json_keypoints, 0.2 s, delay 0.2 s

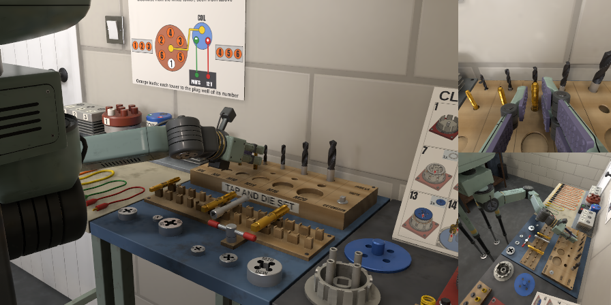R 830 97 78, 93 1 -36, 1 -100 0, 19. Base. Camera -40 -521 416, 75 59 -30, 62 -78 1
{"arm": {"points": [717.7, 95.9, 120.6, 829.6, 116.6, 77.6, 830.0, 77.5, 77.6]}, "base": [0.0, 0.0, 0.000]}

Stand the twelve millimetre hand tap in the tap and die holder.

{"arm": {"points": [717.5, 95.4, 121.6, 829.2, 117.0, 78.2, 829.6, 76.1, 78.3]}}
